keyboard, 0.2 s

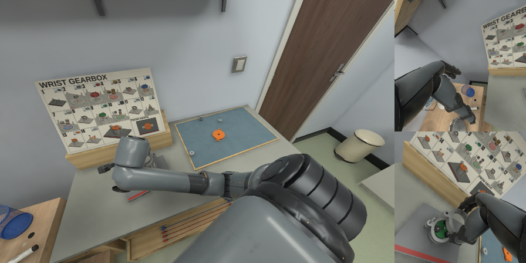R -221 474 313, 0 100 5, -39 -4 92, 64, tips 17 8 124, 27 87 125, 6 89 125, -14 43 57. L -438 171 120, 0 100 0, 88 0 -47, 96, tips 17 13 122, 29 -106 123, 6 -107 125, -18 -107 121. Base. Head -38 45. Camera 603, 0 71 71, 100 0 0

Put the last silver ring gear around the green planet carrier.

R> a7 f12 s9 e2 x15
